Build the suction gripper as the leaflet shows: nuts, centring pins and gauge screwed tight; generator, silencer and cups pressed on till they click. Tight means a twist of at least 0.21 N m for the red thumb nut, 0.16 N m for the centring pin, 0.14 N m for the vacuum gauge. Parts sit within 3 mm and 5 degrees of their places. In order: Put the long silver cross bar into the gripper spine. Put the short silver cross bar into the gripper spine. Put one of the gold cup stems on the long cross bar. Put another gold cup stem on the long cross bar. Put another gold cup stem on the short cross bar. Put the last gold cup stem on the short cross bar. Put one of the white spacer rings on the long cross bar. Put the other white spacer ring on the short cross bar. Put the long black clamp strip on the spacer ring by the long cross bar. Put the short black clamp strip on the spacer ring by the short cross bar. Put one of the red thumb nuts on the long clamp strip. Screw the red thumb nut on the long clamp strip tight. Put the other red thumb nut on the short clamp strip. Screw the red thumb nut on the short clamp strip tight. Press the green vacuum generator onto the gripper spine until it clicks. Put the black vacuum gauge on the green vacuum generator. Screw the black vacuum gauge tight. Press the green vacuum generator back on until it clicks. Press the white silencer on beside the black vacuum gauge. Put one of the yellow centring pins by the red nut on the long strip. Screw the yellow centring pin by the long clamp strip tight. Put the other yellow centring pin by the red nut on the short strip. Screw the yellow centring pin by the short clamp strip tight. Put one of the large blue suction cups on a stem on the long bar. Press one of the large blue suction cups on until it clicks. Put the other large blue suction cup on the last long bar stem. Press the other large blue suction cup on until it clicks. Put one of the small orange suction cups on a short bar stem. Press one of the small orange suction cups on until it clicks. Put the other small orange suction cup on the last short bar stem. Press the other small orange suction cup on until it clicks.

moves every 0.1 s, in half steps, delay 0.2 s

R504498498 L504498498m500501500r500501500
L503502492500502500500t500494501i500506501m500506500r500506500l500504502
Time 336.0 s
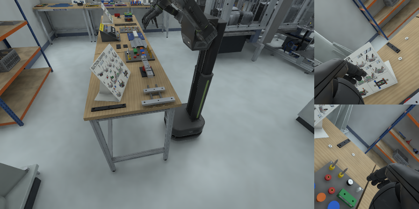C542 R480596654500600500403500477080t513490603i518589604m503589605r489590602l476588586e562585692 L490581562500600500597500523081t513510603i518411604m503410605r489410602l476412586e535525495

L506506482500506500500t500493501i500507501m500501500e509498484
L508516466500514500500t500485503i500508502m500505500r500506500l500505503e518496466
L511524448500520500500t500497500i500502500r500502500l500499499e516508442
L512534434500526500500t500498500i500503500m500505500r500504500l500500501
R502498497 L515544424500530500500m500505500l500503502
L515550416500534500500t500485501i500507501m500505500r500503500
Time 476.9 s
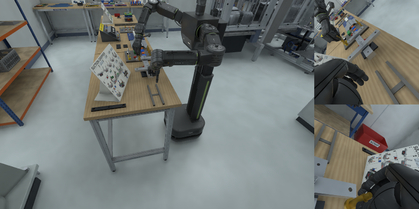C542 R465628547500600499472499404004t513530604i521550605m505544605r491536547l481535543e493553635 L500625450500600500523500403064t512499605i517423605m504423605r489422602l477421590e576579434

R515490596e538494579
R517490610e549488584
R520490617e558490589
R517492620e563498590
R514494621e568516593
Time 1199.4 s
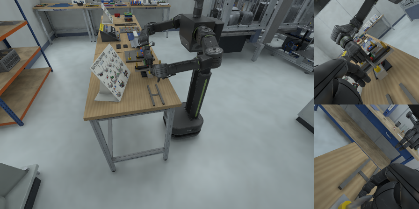C542 R489640520501600499537499407000t505532604i519549605m506537564r492535558l482533551e486598615 L503630461492594533522534409052t513493605i520429606m506428605r491466555l482467550e579585442

Rt497500500i503500500
Rt496502500i503498500
Rt497503500i503497500
Rt501504500i500496499
Rt506507500i497493499
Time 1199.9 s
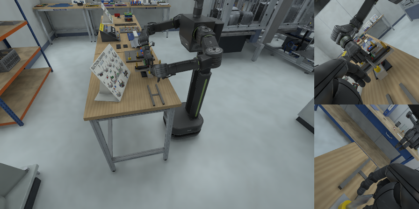C542 R489640520501600499537499407001t499530604i524550605m506537564r492535558l482533551e486598615 L503630461493594533522534409052t513493605i520429606m506428605r491466555l482467550e579585442

Rt509509499i494491497
Rt510506500i495493498
Ri497495498
hold
Ri498495498
hold
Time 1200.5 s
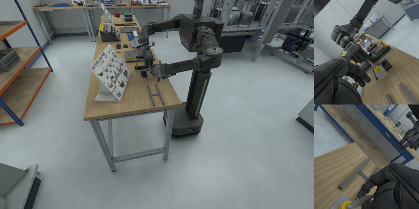C542 R489640520501600499537499407000t505534604i519546605m506537564r492535558l482533551e486598615 L503630461492594533522534409052t513493605i520429606m506428605r491466555l482467550e579585442

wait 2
Rt507504499i499495498
hold
Rt505507498i499493497
Rt501503499i500496498
Rt495497500i503501500
Rt494495500i504503500
Rt497493500i502504500
Rt501493500i497505500
Rt506494500i493505500
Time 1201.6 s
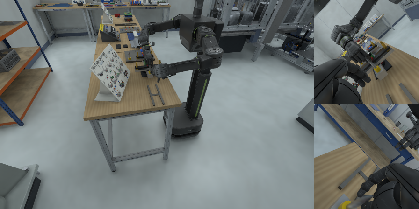C542 R489640520501600499537499407000t502532604i522548605m506537564r492535558l482533551e486598615 L503630461493594533522534409052t513493605i520429606m506428605r491466555l482467550e579585442

Rt508495500i492504500
Rt500501500i501500500
Rt504499501i498501501m500499499r500500499
Rt504499501i497501501r500499498l500499499
Rt506502500i495503500
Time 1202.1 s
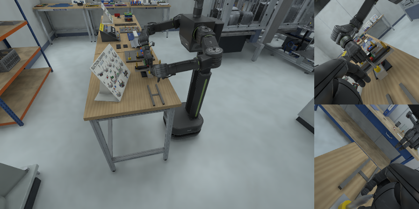C542 R489640520501600499537499407007t507526604i517554605m506537564r492535558l482533551e486598615 L503630461493594533522534409052t513493605i520429606m506428605r491466555l482467550e579585442

Rt503507500i498497500
Ri500494500
Ri500495500
Rt500500499i500494500
Rt500504499i500497499
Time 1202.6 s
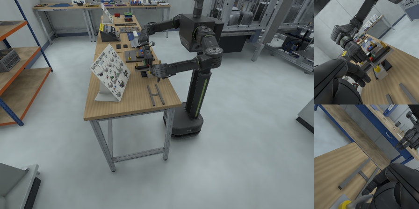C542 R488640520501600499537499407002t512529605i513552606m506537563r492534556l482533550e486598615 L503630461493594533522534409052t513493605i520429606m506428605r491466555l482467550e579585442

Rt501509497i501492497m500500499r500500499l501500499
Rt501513496i501490496m500500497r500500497l501500498
hold
Rm500500497l501500498
Rm500500497r500500498l501500498
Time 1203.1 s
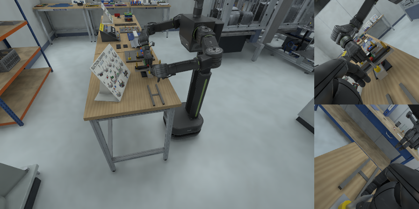C542 R489640520501600499537499407000t512530605i513550605m506537561r492534554l482533549e486598615 L503630461493594533522534409052t513493605i520429606m506428605r491466555l482467550e579585442

Rr500500498
hold
Rm500500497r500500498l500500498
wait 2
Rm500500498r500500498l500501498
hold
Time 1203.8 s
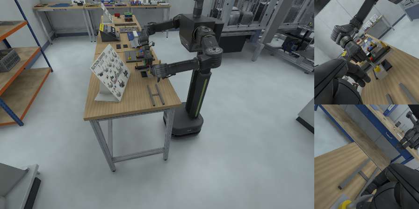C542 R489640520501600499537499407000t512530605i513550605m506537555r492533549l482533544e486598615 L503630461493594533522534409052t513493605i520429606m506428605r491466555l482467550e579585442

hold
Rm500501498r500501499l500501499
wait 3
Rt501507498i501493498m500500501r500500501l500500501
Rt500498500i500502500m500500502
Rt499495500i500505500r500499502l500499502
Rt496496500i503504500m500500502r500499502
Rt493500500i507501500m500500502r500499502l501499502
Rt490504500i509497500r500500502
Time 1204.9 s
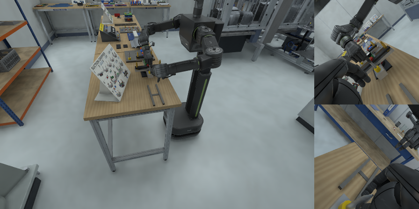C542 R489640520501600499537499407006t511527605i514553605m506538554r492533550l482534545e486598615 L503630461493594533522534409052t513493605i520429606m506428605r491466555l482467550e579585442

Rt492505500i508495500m500500502
Rt498507499i503494499r500500502l500500501
Rt505509499i498491498
Rt509511498i495489497
Rt509506499i495493498m500500501
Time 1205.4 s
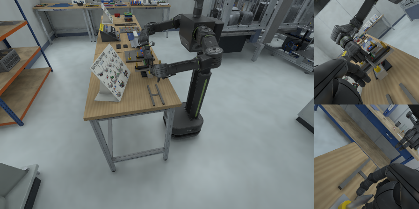C542 R489640520501600499537499407000t503533605i522547605m506538557r492533553l483533547e486598615 L503630461493594533522534409052t513493605i520429606m506428605r491466555l482467550e579585442

hold
Rt509505499
Ri498494498l500500501
Rt510507498i498494497
Ri497493497r500500501
Rt508506498
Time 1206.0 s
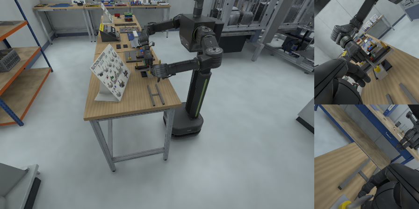C542 R489640520501600499537499407000t505534604i518547605m506538558r492533553l482533547e486598615 L503630461493594533522534409052t513493605i520429606m506428605r491466555l482467550e579585442

Ri498492497
Rt509507497
Rt506496501i498502500
Rt505493501i498505500
Rt504492501i498506500
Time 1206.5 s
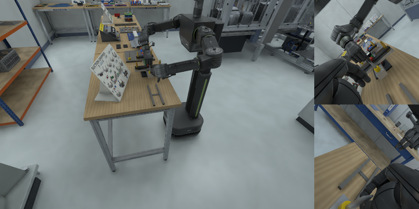C542 R488640520501600499537499407000t508534604i515548605m506538558r492533554l482533548e486598615 L503631461493594533522534409052t513493605i520429606m506428605r491466555l482467550e579585442

Rt501495500i501504500
Rt495498500i505501500
Rt491502500i509497500
Rt490505500i509495500
Rt494506500i505494500
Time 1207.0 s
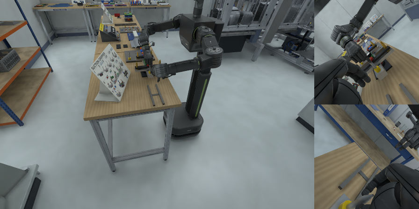C542 R489640520501600499537499407007t510526605i516554605m506538558r492533554l482533548e486598615 L503630461492594533522534409052t513493605i520429606m506428605r491466555l482467550e579585442

Rt501508500i499493499
Rt507510499i495490498
Rt509510498i495490497
Rt509506499i497494498
hold
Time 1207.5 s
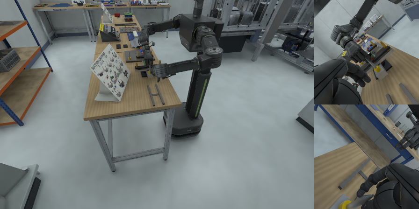C542 R489640520501600499537499407000t504534605i520547605m506538558r492533554l482533548e486598615 L503630461492594533522534409052t513493605i520429606m506428605r491466555l482467550e579585442

Ri498494497
Rt508506498i497494497
Rt509506498i497493497
Rt509506497i497492497
hold
Rt508507497
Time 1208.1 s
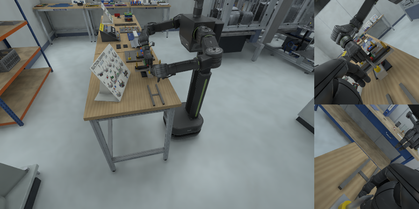C542 R489640520501600499537499407000t507535604i517548605m506538558r492533554l482533548e486598615 L503630461492594533522534409052t513493605i520429606m506428605r491466555l482467550e579585442

Rt508507498
Rt505504499i500494498
Rt504496500i499501499
Rt504492501i498506500
hold
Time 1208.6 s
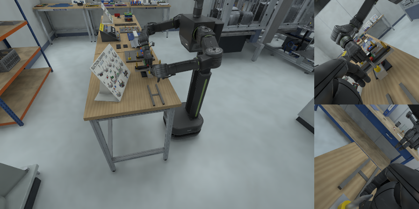C542 R488640520501600499537499407000t509533604i514549605m506538558r492533554l482533548e486598615 L503630461493594533522534409052t513493605i520429606m506428605r491466555l482467550e579585442

hold
Rt500498500
Rt499499500i500501500
Rt500501500i500499500
Rt500499500m500500502
Ri500499500m499500502r499501502l500500502
hold
Rt500497500i500502500m499500502
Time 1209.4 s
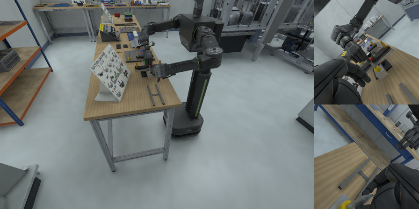C542 R489640520501600499537499407007t513526605i513554606m506538559r492533554l482533548e486598615 L503630461493594533522534409052t513493605i520429606m506428605r491466555l482467550e579585442

hold
hold
R502500504m500499501
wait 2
R502500501m500499501
Rm500500501
R502500501
R502500501
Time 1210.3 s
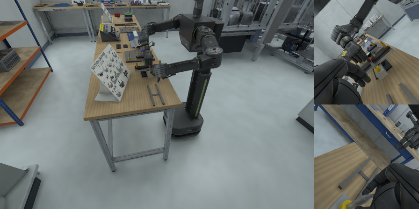C542 R489640520501600499537499407010t513523605i513555606m505536562r491534556l482533550e486599615 L503630461493594533522534409052t513493605i520429606m506428605r491466555l482467550e579585442

hold
R503502502
hold
R502502504
R500500503
R500500503
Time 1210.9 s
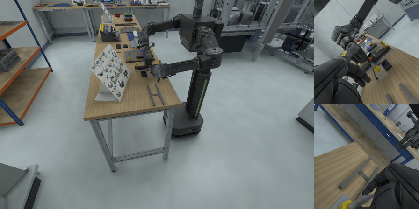C542 R489641520501600499537499407010t513523605i513555606m505537563r491534556l482533550e486599615 L503630461493594533522534409052t513493605i520429606m506428605r491466555l482467550e579585442

hold
hold
R503500502
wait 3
R500496503
hold
R500494503
R502494504
R502492504
